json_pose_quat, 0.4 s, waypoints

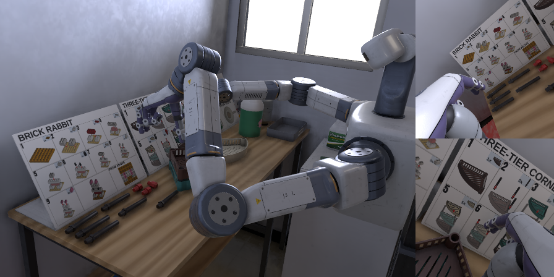R 737 -132 156, 7 13 -99, 100 -2 7, 96, tips 15 -12 123, 24 105 124, 6 106 125, -10 40 67, -21 39 59. L 532 328 336, 0 0 -100, -100 0 0, 96, tips 15 12 123, 23 -106 124, 6 -106 125, -10 -40 66, -21 -39 60. Camera 32 1022 659, 44 -82 -36, -87 -49 6
{"right": {"position": [0.737, -0.132, 0.156], "rotation": [0.021, -0.711, -0.699, -0.068], "gripper": 0.096, "thumb": [0.015, -0.012, 0.123], "index": [0.024, 0.105, 0.124], "middle": [0.006, 0.106, 0.125], "ring": [-0.010, 0.040, 0.067], "little": [-0.021, 0.039, 0.059]}, "left": {"position": [0.532, 0.328, 0.336], "rotation": [0.000, 0.707, -0.707, 0.000], "gripper": 0.096, "thumb": [0.015, 0.012, 0.123], "index": [0.023, -0.106, 0.124], "middle": [0.006, -0.106, 0.125], "ring": [-0.010, -0.040, 0.066], "little": [-0.021, -0.039, 0.060]}}

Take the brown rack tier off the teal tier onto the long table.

{"right": {"position": [0.718, -0.143, 0.137], "rotation": [0.057, -0.843, -0.535, 0.000], "index": [0.023, 0.106, 0.124], "little": [-0.022, 0.039, 0.059]}, "left": {"ring": [-0.010, -0.040, 0.067], "little": [-0.022, -0.039, 0.059]}}
